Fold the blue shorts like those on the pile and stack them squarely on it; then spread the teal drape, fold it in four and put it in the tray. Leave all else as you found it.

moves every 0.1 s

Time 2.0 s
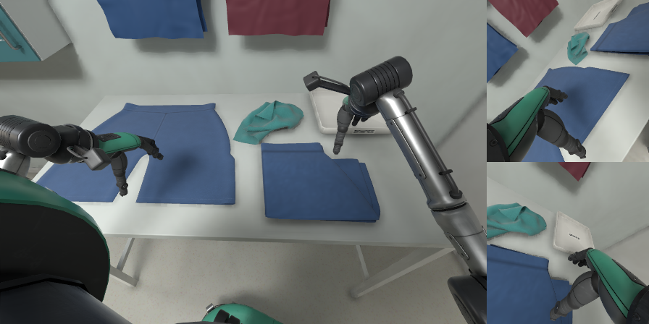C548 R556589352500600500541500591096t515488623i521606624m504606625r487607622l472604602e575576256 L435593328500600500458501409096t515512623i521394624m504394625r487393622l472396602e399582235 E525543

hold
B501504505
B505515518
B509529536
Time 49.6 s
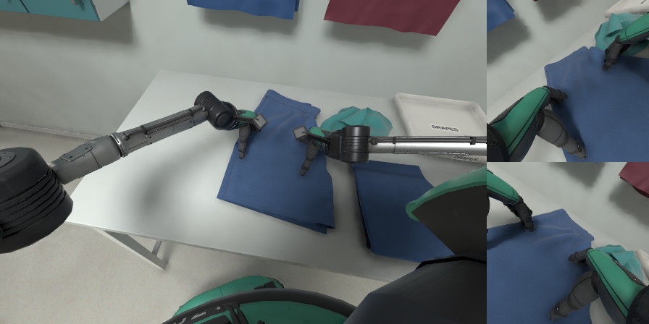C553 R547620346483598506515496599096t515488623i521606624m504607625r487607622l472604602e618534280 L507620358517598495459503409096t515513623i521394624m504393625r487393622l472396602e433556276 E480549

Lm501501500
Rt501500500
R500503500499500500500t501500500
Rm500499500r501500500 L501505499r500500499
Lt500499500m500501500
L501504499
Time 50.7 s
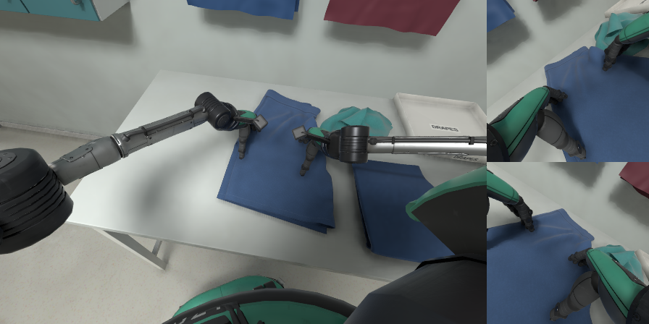C553 R547620346483598506515496599096t515487623i521606624m504607625r488607621l472604602e618534280 L507620358517598496459503409096t515513623i521394624m504393625r488393621l472396602e433556276 E480549

Rt501501500
Rt501509502i500497501m500495500r500495501l500498501 Lt500496501i500503501m500505501r500504500l500502501
R500504500t500514502i500491501m500490500r500489501l501494503 Lt500491501i500509501m500510500r500510500l501506503
Rt500516502i500489501m500487500r500486501l501492504 Lt500488501i500511501m500513500r500513500l501508504
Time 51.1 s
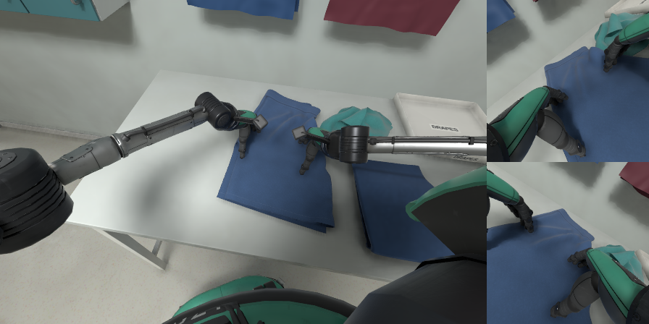C553 R547620346483598506515496599092t515493624i521599626m504603625r488601622l472601604e617534280 L507620358517598496459503409095t515509624i521401626m504398625r488399621l472400604e433556276 E480549

Rt500508501i500488500m500486501r500488500 Lt500486501i500513500m500513500r500513500
Rt500507501i500496500m500493501r500495500l500495503 Lt500492501i500504500m500506501r500506500l500505503
Rt499506500i500495500m500494501r499495500l500495502 L500505500499500500500t499492501i500505500m500506501r500506501l500505502
Rm500495500l500498501 Lt499497501i500501500m500501501r499506501l500503501
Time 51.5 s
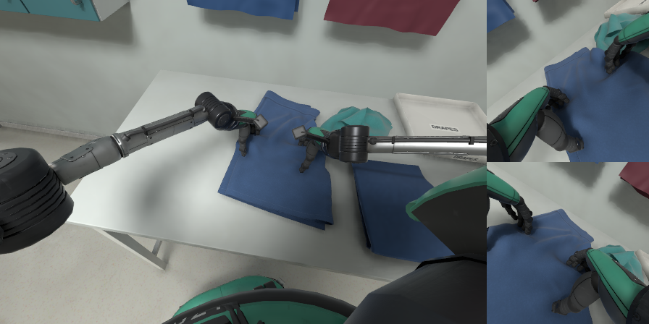C553 R547620346483598506515496599081t516498624i521592626m504596625r488593622l473594608e618534281 L507620358517598496459503409080t516501624i521408625m504405625r488406621l473407608e434556277 E480549

Rt499506500l500498501 Lt500485500i500507500m500504500r499507501l500504501
Rt500505500m500495500r500498500 Lt500473499i500512500m500507500
Rt500510501i500496500m500498501r500494500l500496501 Lt501466497i500515500m500509500
Rt500522500i500490500m500495500l500495501 Lt501471496i500515499m500512500r500508500l499502499
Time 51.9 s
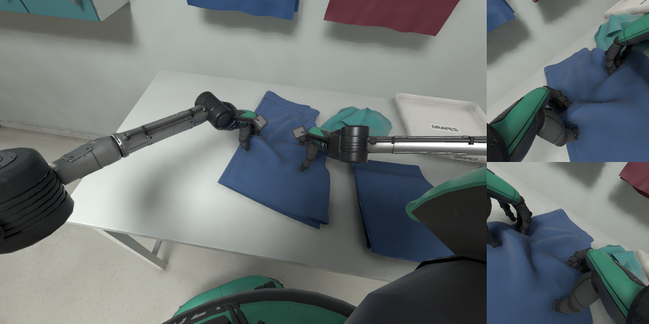C553 R547620346483598506515496599072t516502624i521587625m504593625r488590621l473589609e617534281 L507620358517598496459503409043t516475623i521423626m504411625r488411622l473414610e434556277 E480549

R501504500t501532498i500484499m500491500r500494500 Lt501476494i500516498m500516499r500513500l499507499
R501504500t501533496i500484499m500489500r500495500l500497500 L499505499t501483494i499515496m500518498r500516500l499512499
Rt501528494i500484498m500487500r500491500l500493500 Lt500488496i499513497m500516498r500515500l500512499
Rt501520494i500485497m500485499r500487500l500488500 Lt500498500i500506499m500510499r500513500l500510500
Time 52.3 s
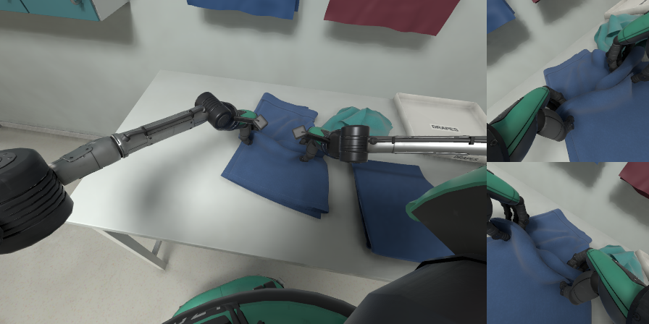C553 R547620346483598506515496599028t517534621i521571625m505584625r488583621l473584609e617534280 L507620358517598496459504409011t517458619i520437623m504428623r488424622l472425609e433556276 E480549

R500503499t501513496i500486497m499485499r500487500l500487500 Lt499504503i500502501m500504501r500502500l500507500
Rt500504499i500491498r500489500l500490500 Lt499506503i500501501r499502500l500506500
Rt499497502i500495500r500491500l500492500 Lt499506503m500501501l500505500
Rt499494502i499497500m500497500r500493500l500494500 Lt499506502i500500501r499500500l500504500
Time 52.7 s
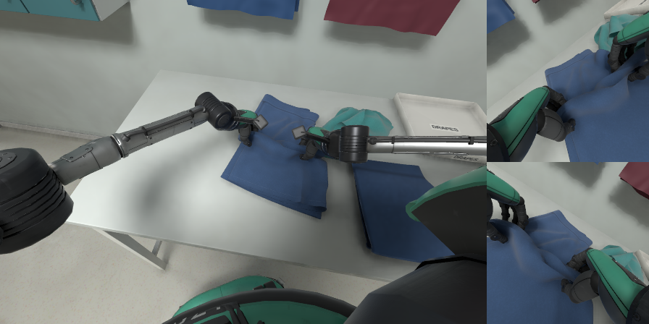C553 R547620346483598506515496599012t517539621i521563624m504570624r488569621l473569609e617534280 L507620358517598496458504409014t516464622i520438624m504432624r488427621l472434609e433556276 E480549

Rt499493503i499499501m500498501r500494500l500495500 Ll500503500
Rt499494502r500494500 Lt499504501m500501501l500502500
Rt499495502i500501501r499500500l500498500 Lt500504501
Rr500499500l500498500 Li501499500r500499500
Rt500497501l500498500 Lt500503501l500501500
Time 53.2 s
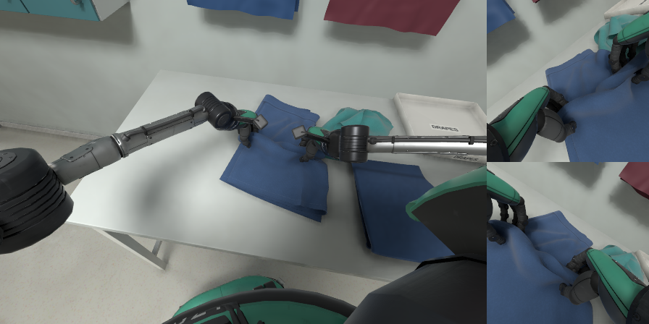C553 R547619346483598506515496599019t516532623i521563625m504569625r488567622l472564609e617534280 L507620358517598496459504409019t516468624i521437625m504433625r488426621l472437609e433556276 E480549

Rm500499501r499500500
Rt500497501l500499500 Lt499503501
hold
Rl500499500
Rr501500500
Rt500503499i500497499m500498499 Lt500497499i499502500m500501500
Rt501513496i500493498m500495499r501498500 Lt501488496i499507498m500504499r499501500
Rt502523492i500488496m500493498r500497499 Lt502478492i499512496m500507498r500502500
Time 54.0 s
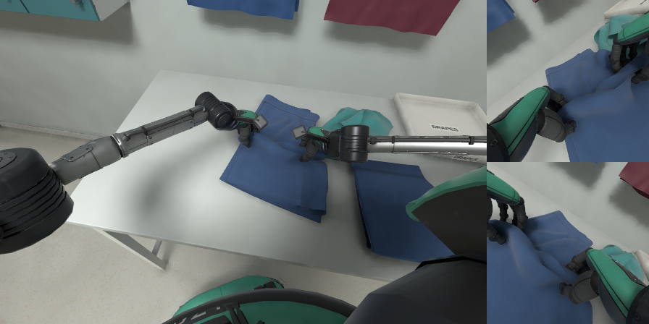C553 R547620346483598506515496599013t516535622i521560624m504567624r488566621l472563609e617534280 L507620358517598496459503409012t516464622i521440624m504434624r488427621l472438609e433556276 E480549

Rt502524490i500487496m500492498 Lt502476490i500513495m500508498
Rt502520491m500493498r500497499l500499500 Lr500502500
Ri499487496r500498500 Lt502482492l500501500
Rt501518492m500493498l500498500 L499504499t502482492m500505499
R501504499t501519492i499486495l500498500 Lt502481492i499512496r499502500l500502500
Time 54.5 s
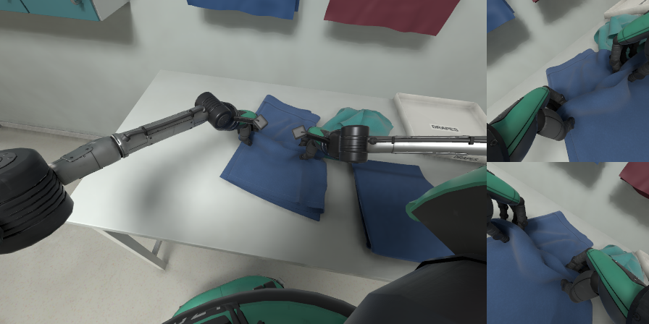C553 R547620346483598506515496599006t517540621i521560625m504563623r488564621l472561609e617534280 L507620358517598496459503409006t516460621i521441624m504437624r488428621l472439609e433556276 E480549

Rm500494499r500498500
Ri499485495m500494499l500498500 Lm500506499
Rt502520492 Lt502481491i499513495r500502500l500501500
Rt502520491r500498500 Lm500506498
Rt502521490i500484494m500493498l500498500 Lt502480491i499514495m500506498r500502500
hold
R501504499r500498499 L499504500
R501500499r500498499 L499500500m500506498r500502500l500501500
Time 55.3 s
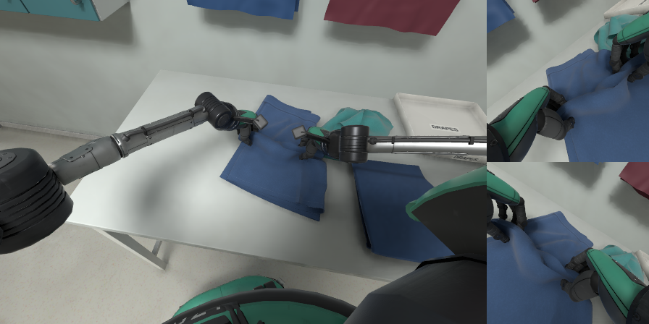C553 R547620346483598506515496599005t517540622i522560625m504561624r488563621l472558610e617534280 L507620358517598496459503409005t516460622i521441624m504438624r488430621l472440609e433556276 E480549

R501495499t501522490 L499495500
R501488499m501494498 L499489500
R500482500i498483494r500499500 L499482500i499514495m500506498r500502500
R500477500m501494498l500499500 L499477499t502480491
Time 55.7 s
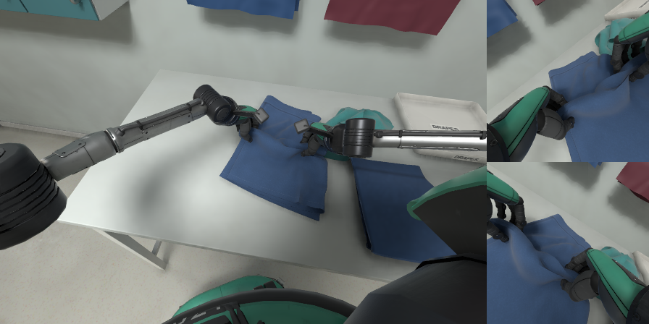C554 R547614345483598506515497599005t517540622i521560625m504561624r488561620l472558610e618532278 L507614357517598495459503409004t516459622i521441625m504439624r488432621l472441609e432555276 E480549

R500475499 L499474500
R500473500m500494498r500499500 L500474500i499515495r500502500l501501500
R500474500t502523490m500494498l500499500 L500474500t502479491
R500476500i499482493r500499500 L500476500m501506498
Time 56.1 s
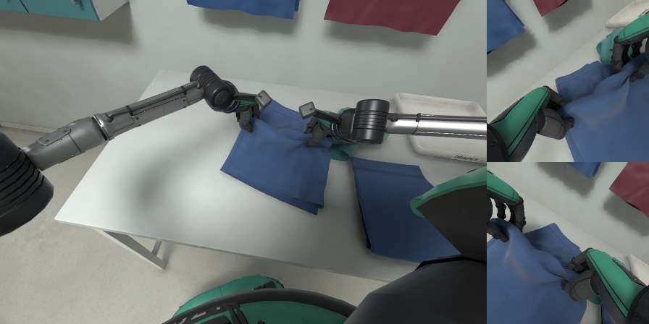C554 R547604345483598506515497599005t517540622i521560626m504560624r488561621l472557610e620528276 L507604357517598495459503409004t516459622i520441625m504439624r488434621l473442609e430551277 E480549

R500479500m500494498r500499500l501498499 L500479500i500516494m501507498r500502500l500501500e497488503
R500483500m500493497 L500483500t503478490l500501500e498489502
R500489500t502524489r500498500 L499489499i500517494
R500494500l500499500 L499494500m500508497r500502500l500501500
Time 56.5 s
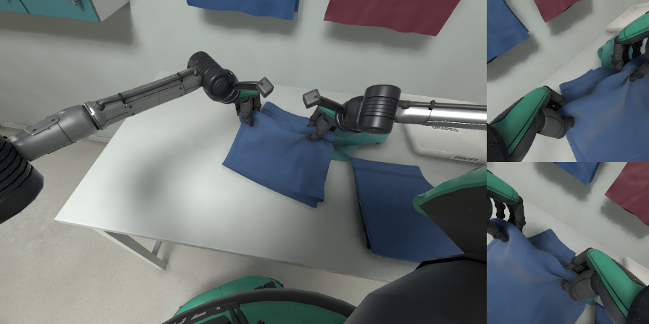C553 R547599345483598506515497599004t517540623i521560626m504560624r488560621l473556609e620526274 L507599358517598495459503409004t516459622i521441625m505440625r488436621l473443609e428547278 E480549

Ri499481493 L500498500
R500499500r500498500 Lt502477489l500501500
Li499517493r500502500l500501500
hold
Rr500498499
Lr500502500
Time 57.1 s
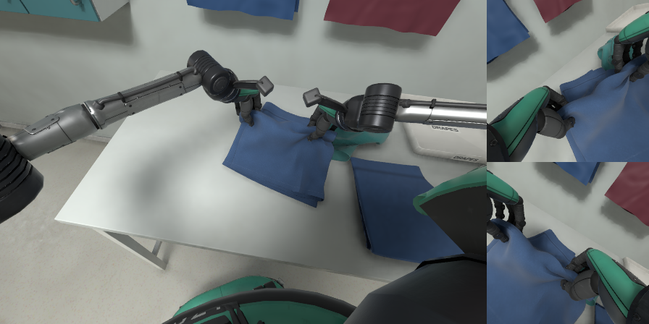C553 R547598345483598505515497599004t517540623i520560626m504559624r488558621l472556609e620526274 L507599358517598495459502409004t517459623i523442625m504440625r488438621l473445609e428547278 E480549

R500498500 L500498500
R499492500501500499500l500499500 L499492500501500500500
R499484501502499499500 L499484500502499500500r500502500
R498476502502498499500 L497476500503498499500
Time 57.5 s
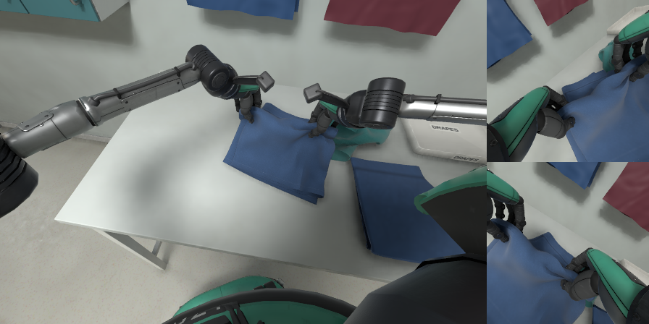C553 R547595346484598507514495599004t517540623i520560626m504559624r487558621l472555609e620525273 L507595358517598497460504409004t517459623i523442625m504440625r488440621l473445609e428546278 E480549

R498469504503498499500 L497469501503498499500t502476489
R497464506504497499500 L495464502503498499500r500503499
R497461508504497499500 L495461503504497499500e491482501
R496461509505496499500 L494461503505496499500m500508497l500501500e490481500
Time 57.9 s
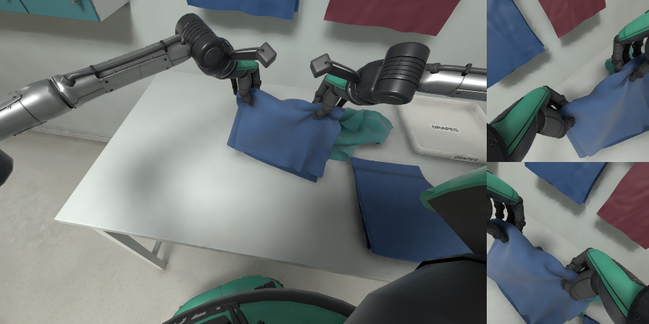C554 R545580349484598511510490599004t517540623i520560626m504559624r487558621l472555609e621523271 L505580359519598503463510407004t517459623i523441626m504440625r488441621l473445609e424540278 E480549

R496462510505495499500 L495461503505495499500
R496462512506493499500 L494462503506493499500i497518493
R495462513507492499500 L494463504506492499500m500508496
R495463515507492499500i500480492 L493463504507492499500
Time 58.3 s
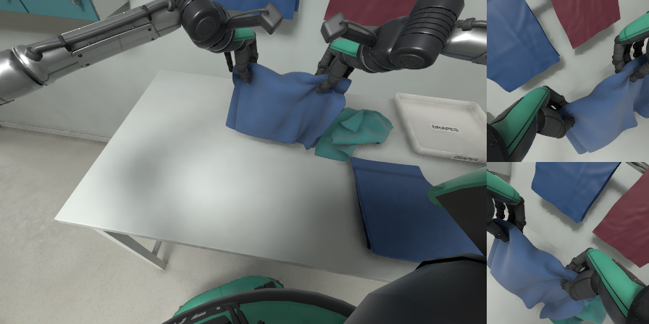C553 R544567353485597517502483598004t517540623i520560626m504559624r487558621l472555609e621522270 L503567361520597512471517406003t516459623i521441626m504440625r488442621l472445609e421534278 E480549

R494464517507492499500m501493497 L492464504506492499500
R494467517506492499500 L492468504506493500500
R494472515506493500500 L493472504505493500500e497486499
R496478512505495500500 L495479503504495500500e498488499
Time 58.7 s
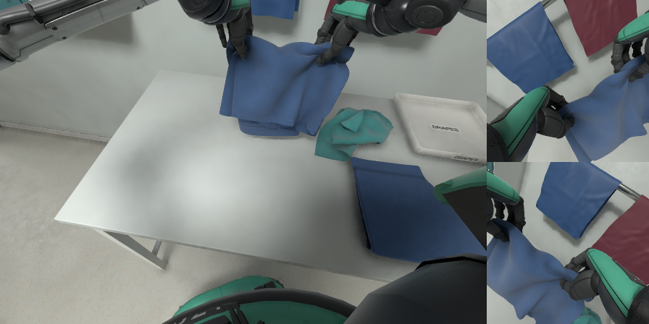C554 R541553360483595525490474596004t518540623i522560626m504559625r487558620l472555609e620523273 L500553363519596523482526405003t516459623i521441626m504441625r488442621l472445609e420529277 E480549

R497485509503497500500 L496485502503496500500
R499491505 L498492501
hold
R500499499501500500500
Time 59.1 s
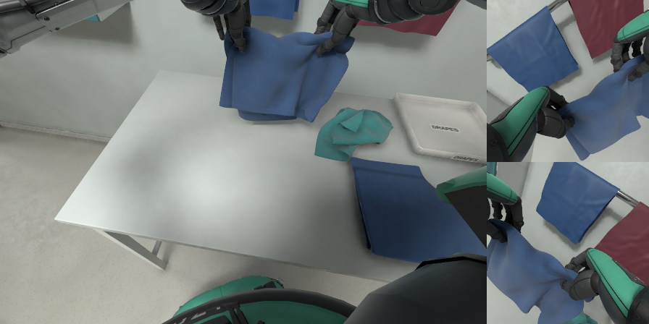C553 R541550362483595526489472595004t518540623i522560626m504559625r487558620l472555609e620524275 L499550363518595525485528405003t516459623i521441626m504441625r488442621l472445609e419527277 E480549

hold
hold
hold
hold
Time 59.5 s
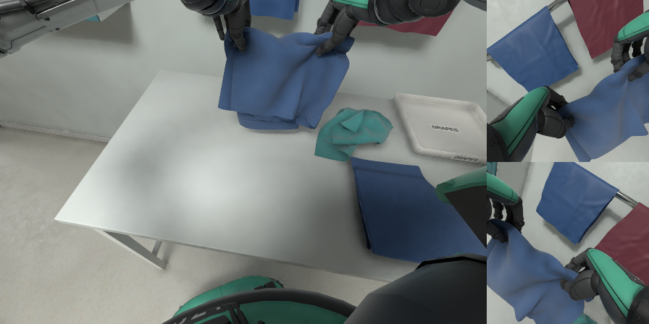C553 R541550362483595526489471595004t518540623i522560626m504559625r487558620l472555609e620524275 L499550363518595525485528405003t516459623i521441626m504441625r488442621l472445609e419527277 E480549

hold
hold
R500499500
hold
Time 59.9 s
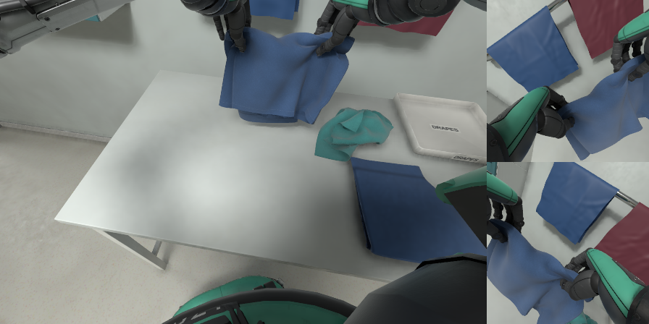C553 R541550362483595526489471595004t518540623i522560626m504559625r487558620l472555609e620524275 L499550363518595525484528405003t516459623i521441626m504441625r488442621l472445609e419527277 E480549

hold
hold
hold
hold
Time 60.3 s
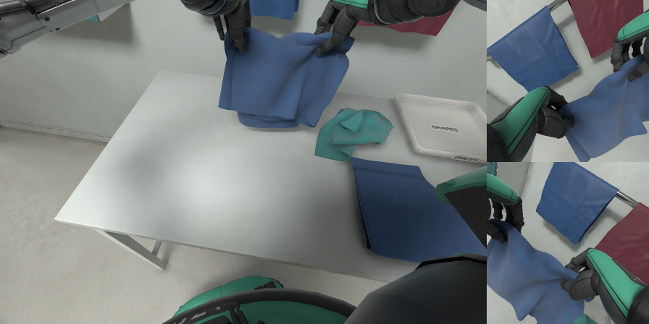C553 R541550362483595526489472595004t518540623i522560626m504559625r487558620l472555609e620524275 L499550363518595525484528405003t516459623i521441626m504441625r488442621l472445609e419527277 E480549

hold
hold
hold
hold
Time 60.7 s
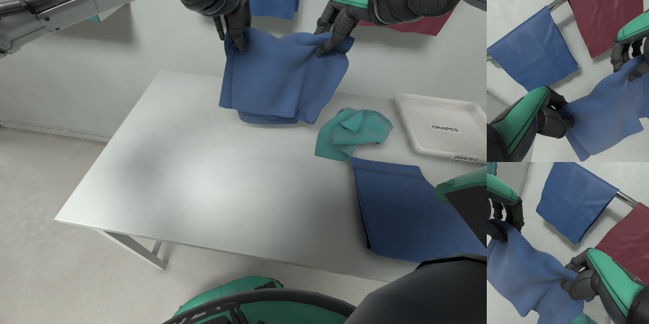C553 R541550362483595526489471595004t518540623i522560626m504559625r487558620l472555609e620524275 L499550363518595525484528405003t516459623i521441626m504441625r488442621l472445609e419527277 E480549

hold
hold
hold
hold
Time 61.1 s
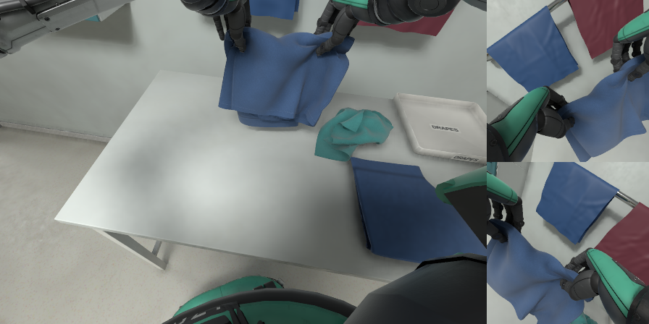C553 R541550362483595526489471595004t518540623i522560626m504559625r487558620l472555609e620524275 L499550363518595525484528405003t516459623i521441626m504441625r488442621l472445609e419527277 E480549

hold
hold
hold
hold
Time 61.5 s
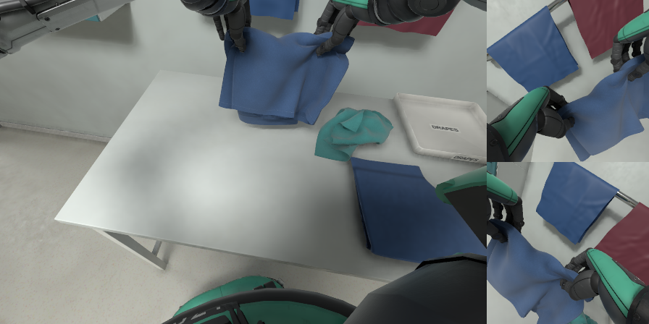C553 R541550362483595526489471595004t518540623i522560626m504559625r487558620l472555609e620524275 L499550363518595525484528405003t516459623i521441626m504441625r488442621l472445609e419527277 E480549

hold
hold
hold
hold
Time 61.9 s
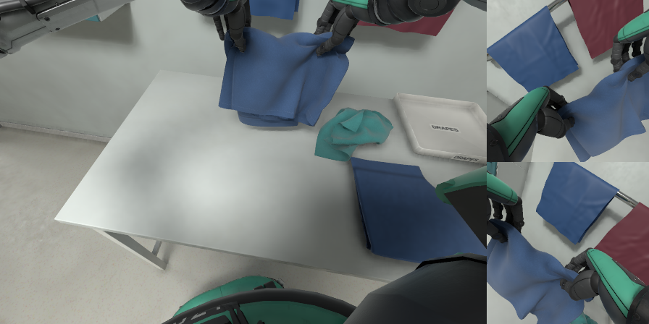C553 R541550362483595526489471595004t518540623i522560626m504559625r487558620l472555609e620524275 L499550363518595525484528405003t516459623i521441626m504441625r488442621l472445609e419527277 E480549

hold
hold
hold
hold
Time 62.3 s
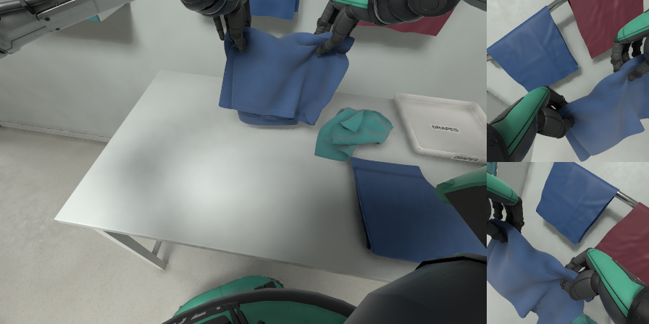C553 R541550362483595526489471595004t518540623i522560626m504559625r487558620l472555609e620524275 L499550363518595525484528405003t516459623i521441626m504441625r488442621l472445609e419527277 E480549

hold
hold
hold
B497497495
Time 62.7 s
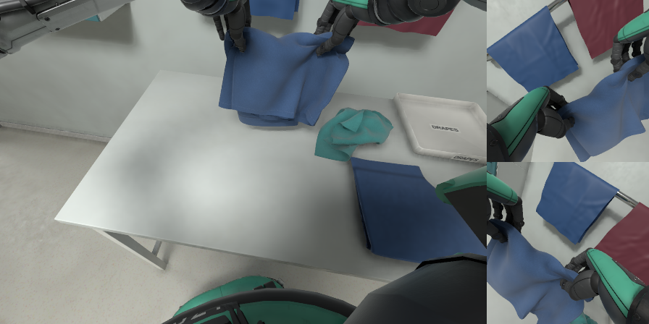C553 R541550362483595526489471595004t518540623i522560626m504559625r487558620l472555609e620524275 L499550363518595525484528405003t516459623i521441626m504441625r488442621l472445609e419527277 E480549

B491493487
B484488478
B478484469
L504497497501500500500 B473479460
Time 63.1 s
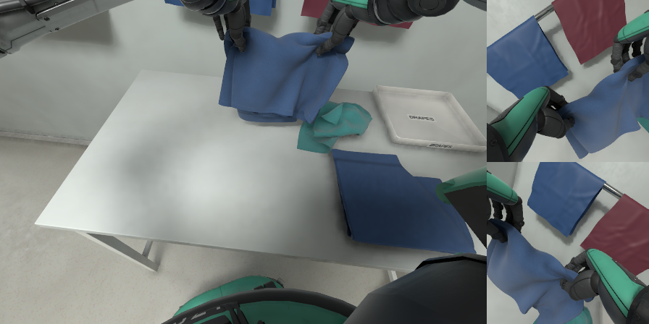C554 R541550362483595526489472595004t518540623i522560626m504559625r487558620l472555609e618524277 L499551363518595525485528405003t516459623i521441626m504441625r488442621l472445609e417527276 E480549

L502498498 B467475453
B463472447
Rm500493497 B459471442
B458470439
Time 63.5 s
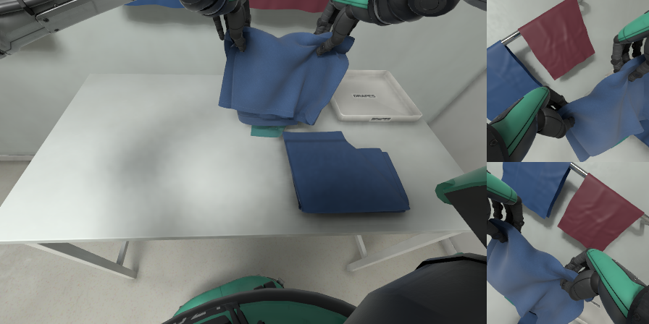C554 R541550362483595526489472595004t518540623i522560626m504559625r487558620l472555609e616524278 L499551363519595525485528405003t516459623i521441626m504441625r488442620l472445609e416527276 E480549

B456469438
B456468438
B457469440
B460471443
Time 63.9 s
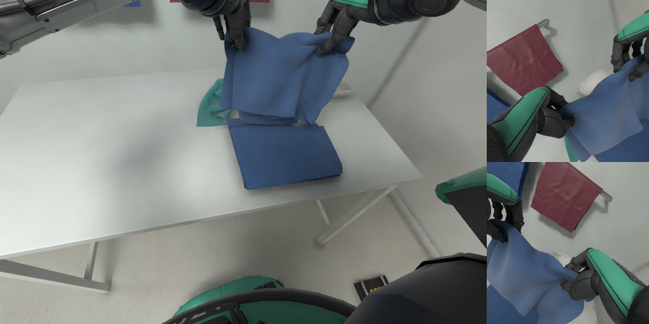C553 R541550362482595526489471595004t517540623i522560626m504559625r487558620l472555609e616524278 L499550363518595525485528405003t517459623i521441626m504441625r488442620l472445609e415527277 E480549

B464474448
B469476454
B474480462
B479484470
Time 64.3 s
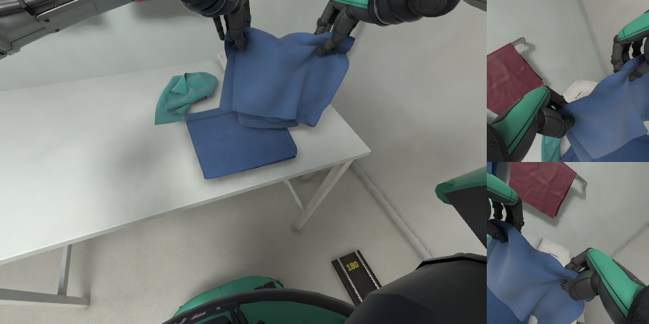C553 R541550362482595527489471595004t517540623i522560626m504559625r487558620l472555609e619524275 L499550363518595525485528405003t517459623i521441626m504441625r488442620l472445609e419527277 E480549

B486489480
R498499500500500499500 B493494490
hold
hold
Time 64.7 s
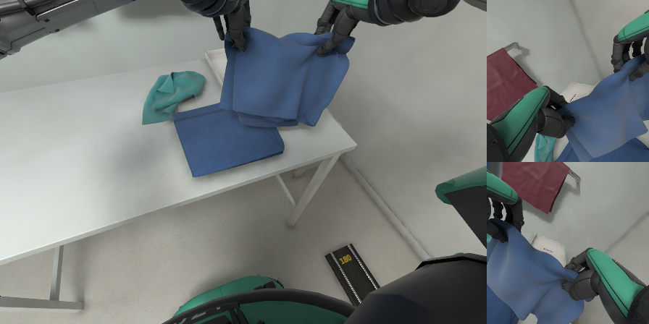C553 R541550362483595526489471595004t517540623i522560626m504559625r487558620l472555609e619524275 L499550363518595525485528405003t517459623i521441626m504441625r488442620l472445609e418527277 E480549

hold
hold
hold
R501499499
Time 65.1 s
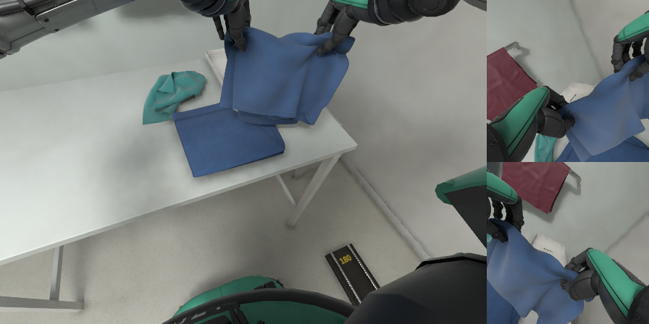C553 R541550362483595526488472595004t517540623i522560626m504559625r487558620l472555609e620524275 L499550363519595525485528405003t517459623i521441626m504441625r488442620l472445609e419527277 E480549

hold
hold
hold
hold
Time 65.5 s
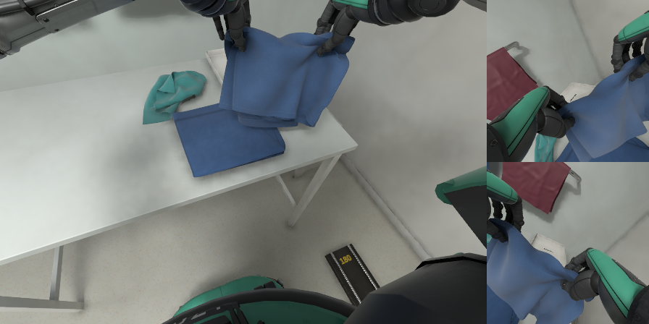C553 R541550362483595526488472595004t517540623i522560626m504559625r487558620l472555609e620524275 L499550363519595525485528405003t517459623i521441626m504441625r488442620l472445609e419527277 E480549

hold
hold
hold
hold
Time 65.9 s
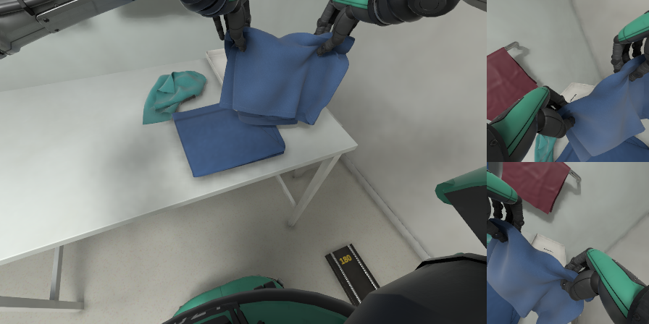C553 R541550362483595526488472595004t517540623i522560626m504559625r487558620l472555609e620524275 L499550363519595525485528405003t517459623i521441626m504441625r488442620l472445609e419527277 E480549

hold
hold
hold
hold
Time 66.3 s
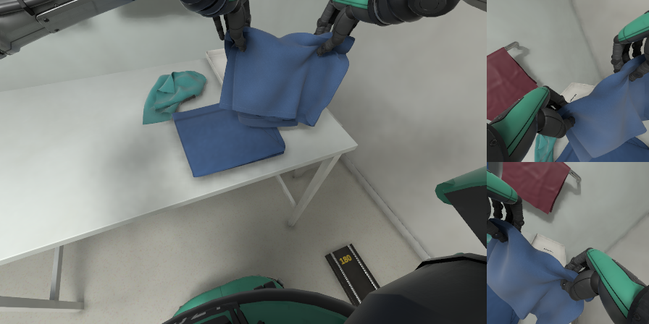C553 R541550362483595526488472595004t517540623i522560626m504559625r487558620l472555609e620524275 L499550363519595525485528405003t517459623i521441626m504441625r488442620l472445609e419527277 E480549

hold
hold
hold
hold
R496499502500499500500 L496499501500499500500
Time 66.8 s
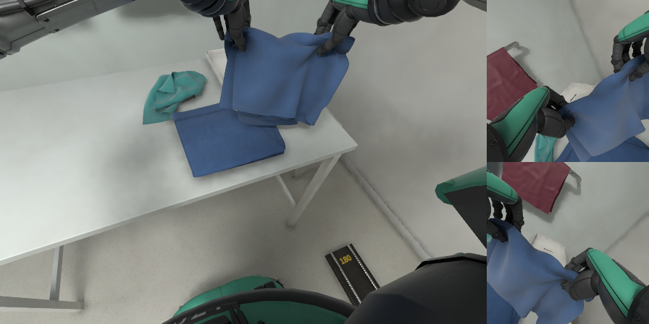C553 R541550362483595526488472595004t517540623i522560626m504559625r487558620l472555609e620524275 L499550363519595525485528405003t517459623i521441626m504441625r488442620l472445609e419527277 E480549

R492499506500498500500 L492500503500498500500
R487500511501497500500 L487500507501497500500
R483500515501496500500 L484500509501496500500
R480500517501495500500 L480499510501495500500
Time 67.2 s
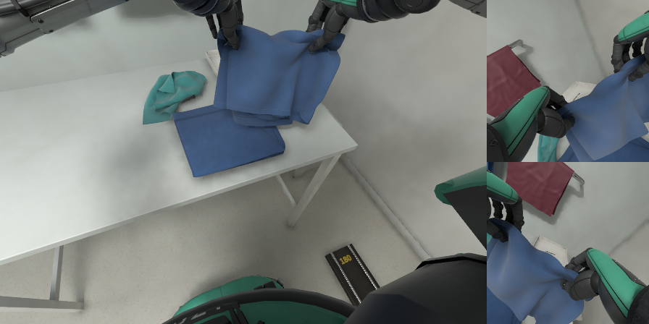C553 R537550365482595526486471595004t517540623i522560626m504559625r487558620l472555609e617527281 L495551365518595527487529405003t517459623i521441626m504441625r488442620l472445609e418528276 E480549

R478499519501494500500 L478499510501494501500
R477499519502494500500 L477500511501494501500
R477499520502495501500 L478500511501494500500
R477500520501495501500 L478500511501494500500
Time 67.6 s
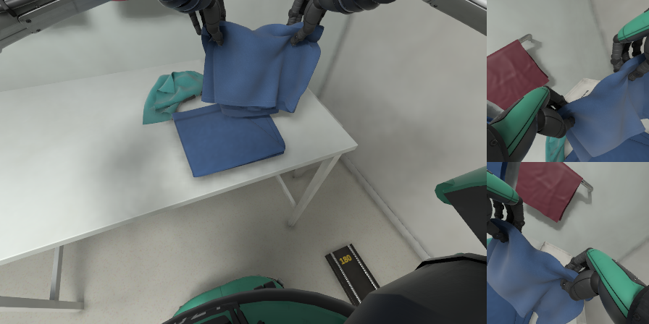C553 R527550374480594526477470593004t517540623i522560626m504559625r487558620l472555609e611533291 L486551370515594529496530405003t517459623i521441626m504441625r488442620l472445609e416528275 E480549

R477500520501494500500 L478499511501494500500
R477500519502494500500 L477499511501494501500t502476489
R477500519502494500500 L477499511502494501500e496497498
R477499519502495501500 L478499511502494501500e496497498
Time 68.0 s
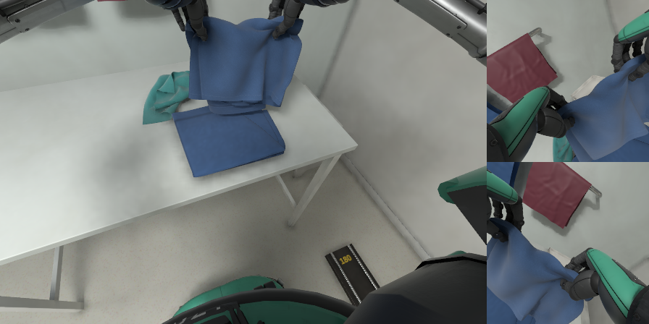C553 R518551382477594525470469590004t517540623i522560626m504559625r487558620l472555609e603538300 L477551375512594532503531405003t517459623i521441626m504441625r488442620l472445609e414528274 E480549

R477499520502495501500 L478499511501494500500m501508497e497498498
R477500520502494500500 L478500511501494500500e497500498
R477499520501494500500 L478500511501494500500
R477500519501494500500 L477501511501494501500m500509496l500501500
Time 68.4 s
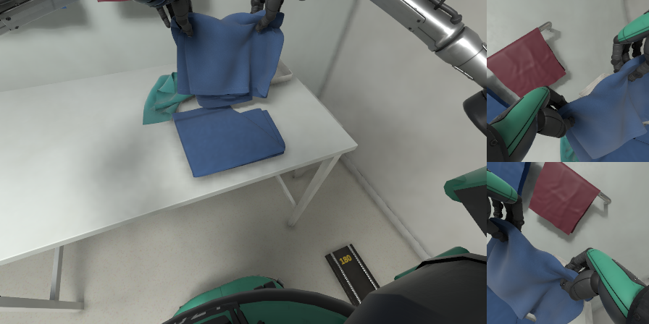C553 R509551389475594525463467587004t518540623i522560626m504559625r487558620l472555609e594541307 L469551379510594534510533406003t516459623i521441626m504441626r488442620l472445609e413528274 E480549

R478499519502495501500 L477500511501494501500i499520492
R478500519502494501500t501525488 L478499511502494501500
R478499520502494501500 L478499511502494500500
R477499520502494500500e475497513 L478499511501494500500t502475488
